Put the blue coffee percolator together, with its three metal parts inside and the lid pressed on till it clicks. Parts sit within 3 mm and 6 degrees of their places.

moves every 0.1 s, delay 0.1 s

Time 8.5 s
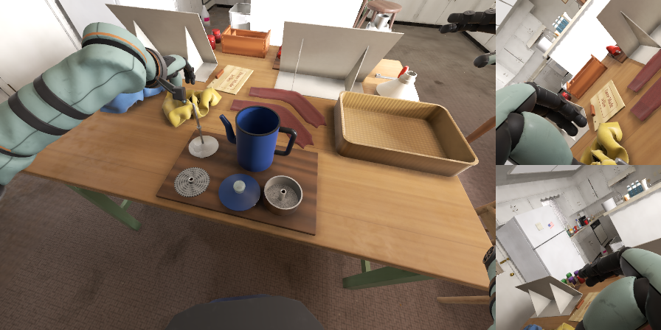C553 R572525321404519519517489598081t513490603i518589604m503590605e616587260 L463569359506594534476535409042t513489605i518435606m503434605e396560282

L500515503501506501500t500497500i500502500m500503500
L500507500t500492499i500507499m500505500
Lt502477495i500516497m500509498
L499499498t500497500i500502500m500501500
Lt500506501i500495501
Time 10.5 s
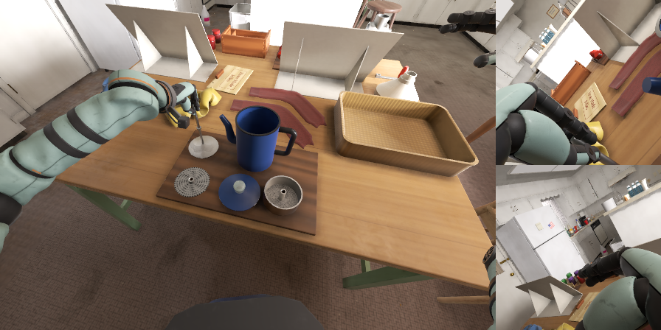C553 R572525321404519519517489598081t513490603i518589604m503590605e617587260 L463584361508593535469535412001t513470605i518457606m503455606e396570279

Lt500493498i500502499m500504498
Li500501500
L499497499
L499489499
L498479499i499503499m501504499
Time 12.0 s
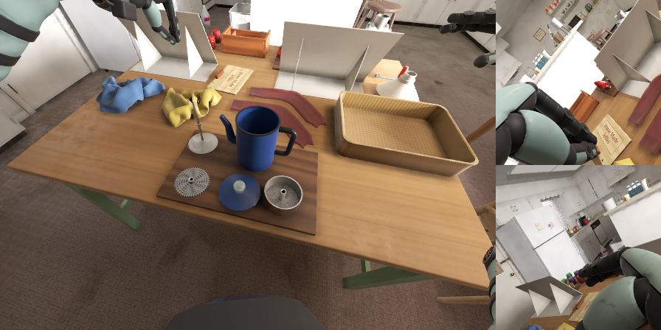C553 R572525321404519519517489598081t513490603i518589604m503590605e617587260 L464537361513594531453534418000t512466604i517458605m504458605e400542286

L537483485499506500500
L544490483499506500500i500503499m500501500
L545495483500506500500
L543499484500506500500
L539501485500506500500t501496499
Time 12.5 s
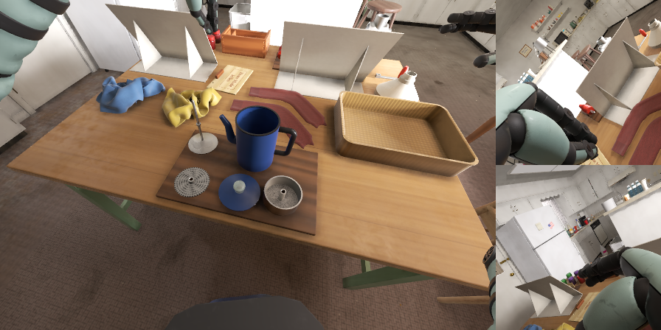C553 R572525321404519519517489598081t513490603i518589604m503590605e616587260 L487533353516594529444533424000t513466604i518458606m504458605e411537291

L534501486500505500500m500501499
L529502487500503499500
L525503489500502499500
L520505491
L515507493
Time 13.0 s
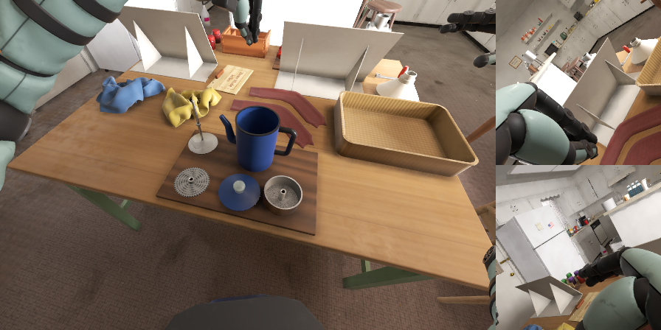C553 R575526319404519520518489598081t513490603i518589604m503590605e619588258 L506536345518594527439533427000t513465604i518458606m504459605e423537293

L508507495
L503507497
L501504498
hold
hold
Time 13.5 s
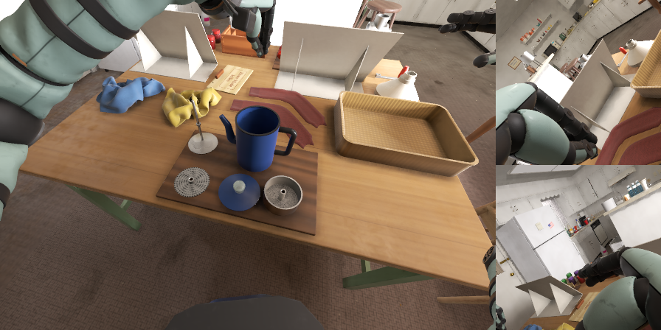C553 R575526319404519520518489598081t513490603i518589604m503590605e619588258 L509540344518594528439533428000t513465604i518458606m504459605e424539294

hold
L491503502t500499499i500502499m500499500
L484508505500499500500t500507500i500491501m500491501
L478512507500497500500t500515500i501484501m500486501
L475513508500495500500t500518500i500482500m500484500
L475514509501494500500i500486499m500486500
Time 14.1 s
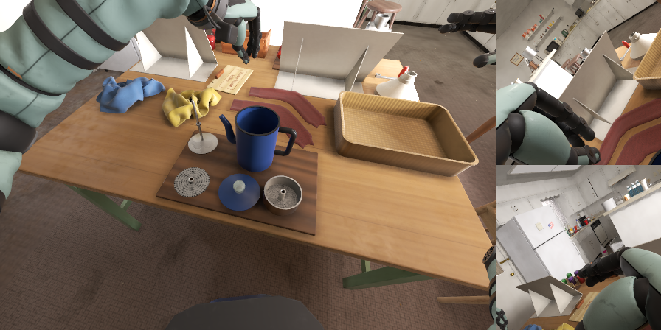C553 R575526319404519520518489598081t513490603i518589604m503590605e619588258 L502544347517594528442533426012t513473604i518448606m504449606e420542293

L475514509501494500500m500491500
L475514508500494500500t500503500
L475514508500494500500m500498500
L474515509501494500500
L474515509501494500500
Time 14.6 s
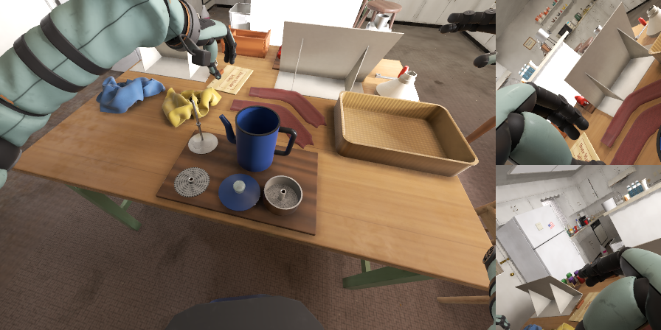C553 R575526319404519520518489598081t513490603i518589604m503590605e619588258 L489553353514594531451534420034t512484604i518438605m504438605e411548289

L475514509501494500500
L475514509501494500500
L475514509500494500500
L475514508500494499500
L475515508501494499500
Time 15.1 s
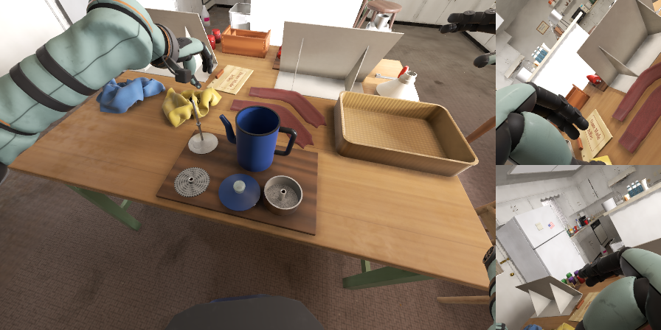C553 R572525321404519519517489598081t513490603i518589604m503590605e616587260 L470562361511594533462535414034t512484604i518438605m504438605e400554286

L477517508501494500500
L481520507501494500500
L486522504501495500500
L492519501
L497513500
